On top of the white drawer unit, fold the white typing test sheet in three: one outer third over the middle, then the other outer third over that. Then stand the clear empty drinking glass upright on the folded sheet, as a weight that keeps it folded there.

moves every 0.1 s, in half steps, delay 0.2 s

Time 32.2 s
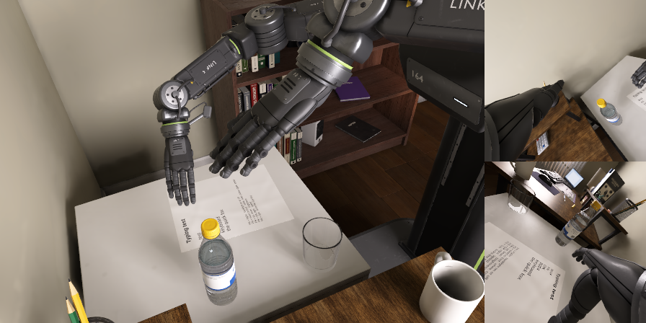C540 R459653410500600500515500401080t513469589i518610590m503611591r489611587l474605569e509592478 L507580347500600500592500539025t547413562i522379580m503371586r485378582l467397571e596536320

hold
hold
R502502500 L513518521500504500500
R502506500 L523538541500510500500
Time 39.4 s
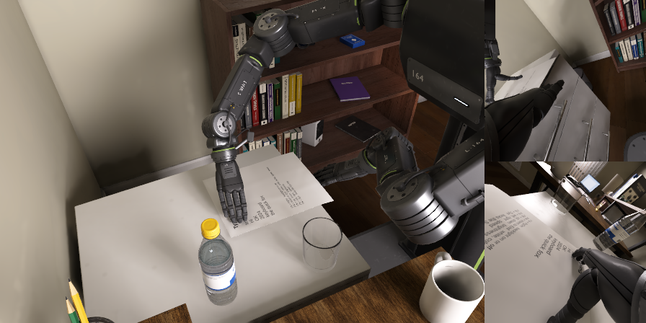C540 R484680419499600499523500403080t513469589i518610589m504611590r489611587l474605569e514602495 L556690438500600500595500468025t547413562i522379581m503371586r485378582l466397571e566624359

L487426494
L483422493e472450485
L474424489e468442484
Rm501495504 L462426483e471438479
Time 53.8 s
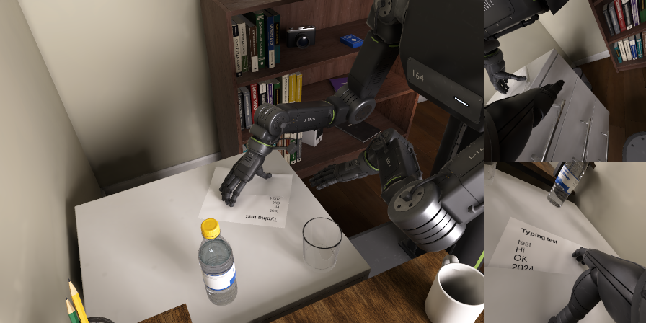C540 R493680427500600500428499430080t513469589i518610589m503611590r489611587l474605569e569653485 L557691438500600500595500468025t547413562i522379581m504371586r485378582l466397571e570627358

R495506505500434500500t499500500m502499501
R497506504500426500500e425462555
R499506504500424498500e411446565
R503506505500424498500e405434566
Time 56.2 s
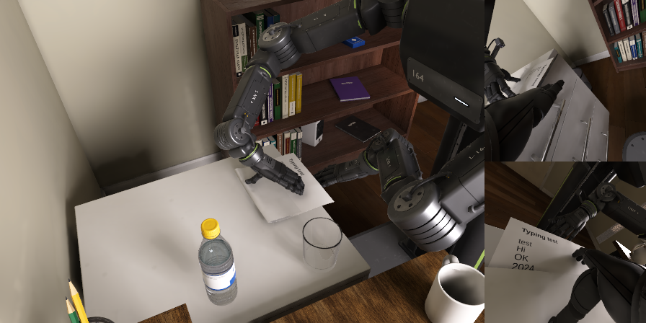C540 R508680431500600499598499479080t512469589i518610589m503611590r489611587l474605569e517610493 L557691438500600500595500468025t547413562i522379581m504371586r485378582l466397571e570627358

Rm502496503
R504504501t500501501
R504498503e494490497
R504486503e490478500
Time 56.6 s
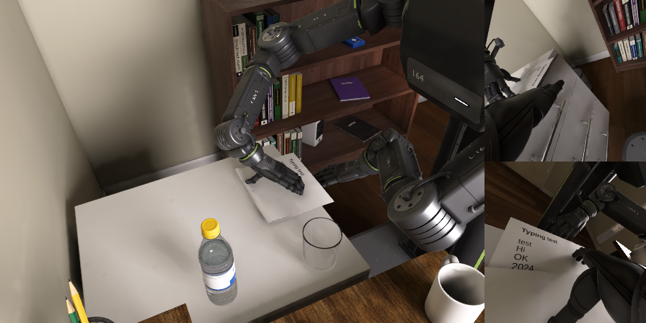C540 R508680431500600499598499479080t513468589i518610589m504611591r489611587l474605569e517610493 L557691438500600500595500468025t547413562i522379581m504371586r485378582l466397571e570627358

R502474500502498502500e486468499
R489466494501492508500e481458492 L502498498
R470466488501486514500t500499499m499502498e478456478
R445462480502476525500e471442460
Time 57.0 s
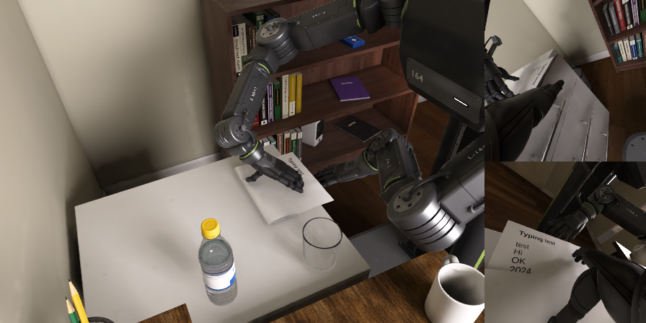C540 R508678431499600499598500480080t513469590i518610589m505608593r489611587l474605569e516607494 L557691438500600500595500468025t547413562i522379581m504371586r485378582l466397571e570627358

R421456474500466535500m498503498e467426445
R402458470501460541500e468418431
R394466467500456545500e475420426
R398480469500458545500e483434428
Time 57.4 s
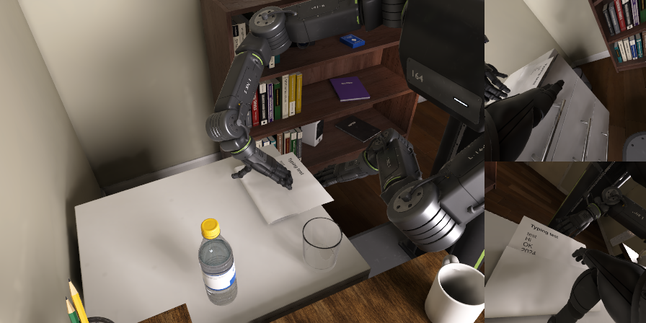C540 R498671427485599498599515495080t513469589i518610589m504610591r489611587l474605569e511598489 L557691438500600500595500468025t547413562i522379581m504371586r485378582l466397571e570627358

R407492473499462540500
R436508480501474529500
R467524490501486516500
R489528496
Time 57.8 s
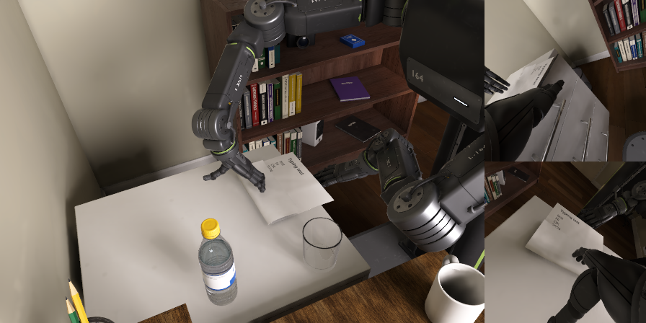C540 R480668422463592492591538517080t513468589i518610589m503611591r489611587l474605569e508586477 L557691438500600500595500468025t547413562i522379581m504371586r485378582l466397571e570627358

R500524498
R502514500
hold
hold
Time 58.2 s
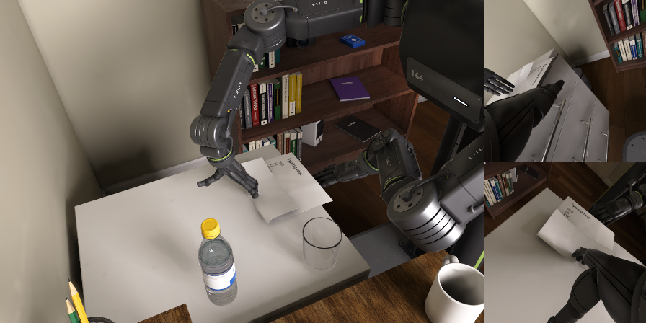C540 R477672421459591491588542521080t513468589i518610589m503611590r489611587l474605569e508588473 L557691438500600500595500468025t547413562i522379581m504371586r485378582l466397571e570627358

R502506500500500502500
hold
hold
Rm500501501
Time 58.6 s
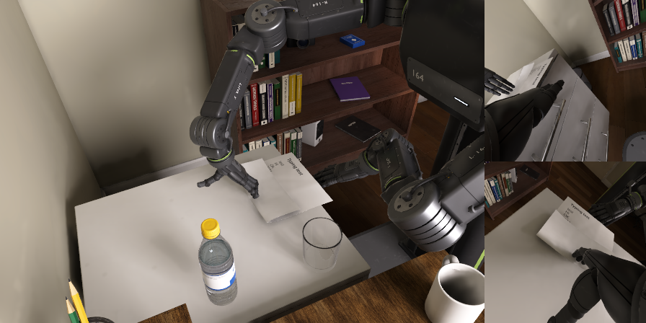C540 R477672421460591490589541521080t513468589i518610589m503610590r489611587l474605569e508588473 L557691438500600500595500468025t547413562i522379581m504371586r485378582l466397571e570627358

hold
L496498499
L485498495e508508489
Rm500502501 L475486491e511508482
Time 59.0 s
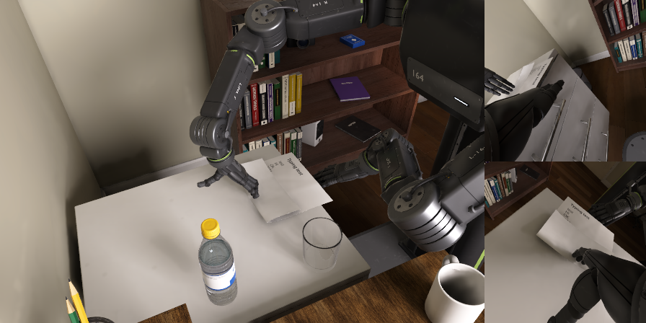C540 R477672421460591490589541521080t513468589i518610589m503610591r489611587l474605569e508588473 L557691438500600500595500468025t547413562i522379581m504371586r485378582l466397571e570627358

L477464490e504496480
L485440493e491480482
L489426494e480470486
L487422494e474462487
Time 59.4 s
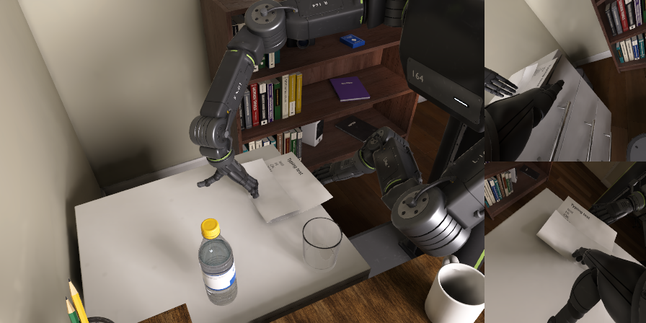C540 R477672421460591490589541521080t513468589i518610589m503610591r489611587l474605569e508588473 L553688437500600500595500468025t547413562i522379581m504371586r485378582l466397571e571628355

Rm500502500 L475424489e470452486
L464430485e471448482
L457436480e476448477
L449444477e480452474
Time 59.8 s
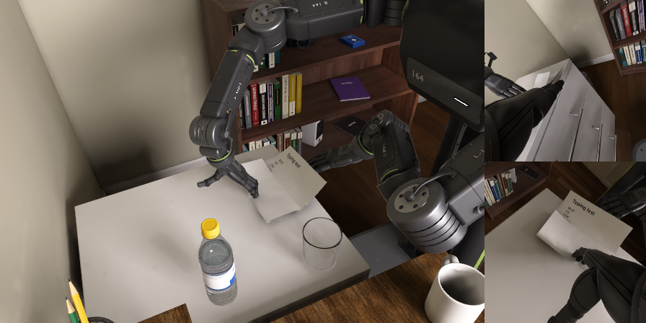C540 R477672421460591490589541521080t513468589i518610589m503610591r489611587l474605569e508588473 L550675436500600500595500468025t547413562i522379581m504371586r485378582l466397571e567622353

L442454473e487456473
L434472472500500502500e493464472
L432494471501500506500e501478474
L434518472503500509500e508494477
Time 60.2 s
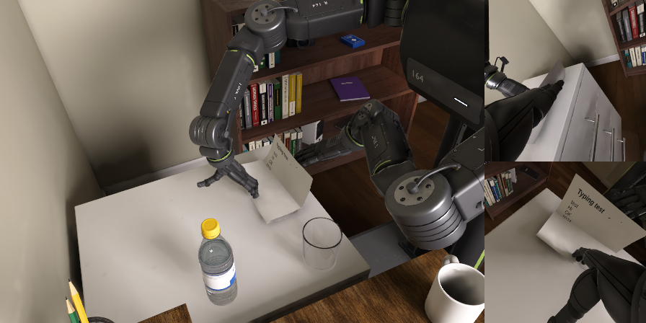C540 R477672421460591490589541521080t513468589i518610589m503610591r489611587l474605569e508588473 L541666432500600500595500468025t547413562i522379581m504371586r485378582l466397571e563613349

Rm500503500 L442538473504500513500e514508480
L449552477505500515500e519520485
L463560481507500518500e524532492
L474562487505500517500e525538496
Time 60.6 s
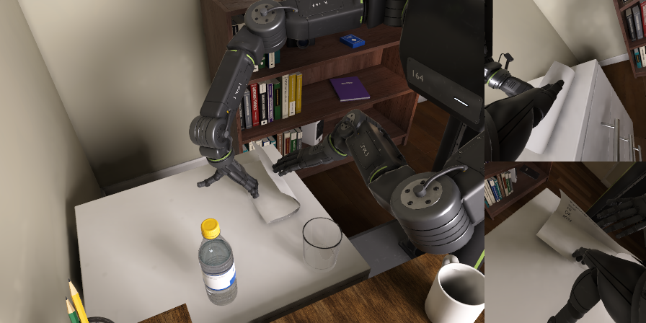C540 R477672421460591490589541521080t513468589i518610589m503611591r489611587l474605569e508588473 L530669427495600501594505468025t547413562i522379581m504371586r485378582l466397571e564611345

L487552494504500513500e522536500
L494538497503500509500e516526501
Le508514499
Rm500502499
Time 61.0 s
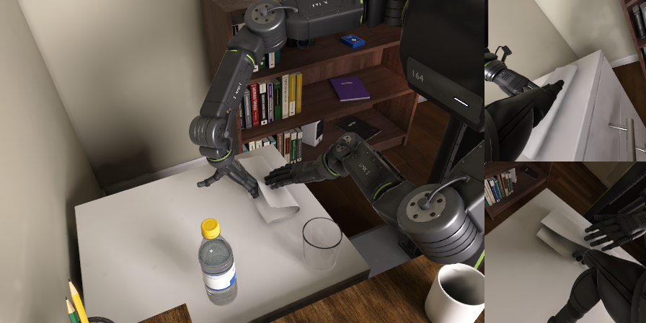C540 R477672421460591490589541521080t513468589i518610589m504611591r489611587l474605569e508588473 L525678425487599504594514468025t547413562i522379581m504371586r485378582l466397571e567616344

hold
hold
hold
L500506500501500504500
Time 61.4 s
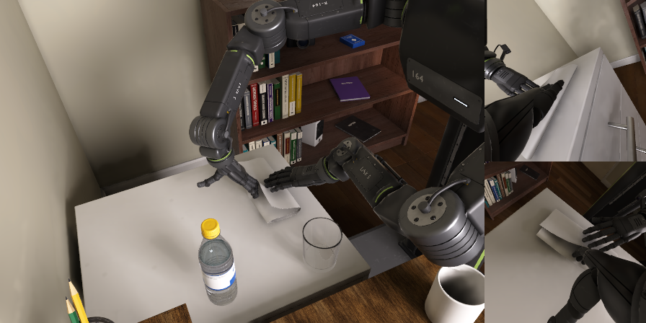C540 R477672421460591490589541521080t513468589i518610589m504611590r489611587l474605569e508588473 L524680425486599505593515468025t547413562i522379581m504371586r485378582l466397571e569618344

L498512500503500509500
L498522500506500513500
L498528500507500518500
L496532501507500519500
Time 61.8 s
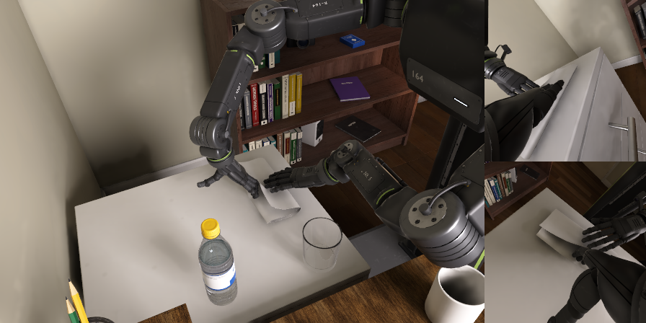C540 R477672421460591490589541521080t513468589i518610589m503611590r489611587l474605569e508588473 L524681425483598506593518468025t547413562i522379581m504371586r485378582l466397571e569619344

Rm500503501 L496530499507500519500
L500514500
L509496497e507502495
L530484483e511494475
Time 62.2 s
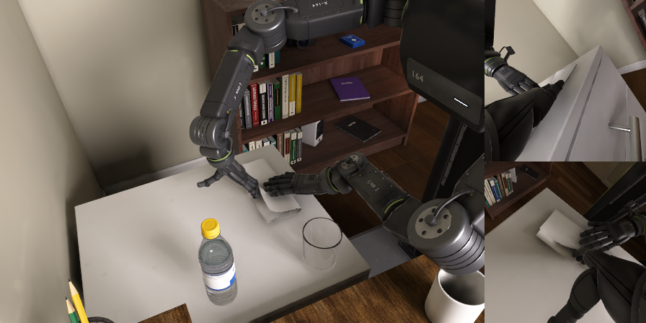C540 R477672421460591490589541521080t513468589i518610589m504611591r489611587l474605569e508588473 L523686425473596509590529469025t547413562i522379581m504371586r485378582l466397571e574625345

L553484463e527492454
Rm500502500 L573490444e544494437
L581498437e553496434
L569508445e548500448
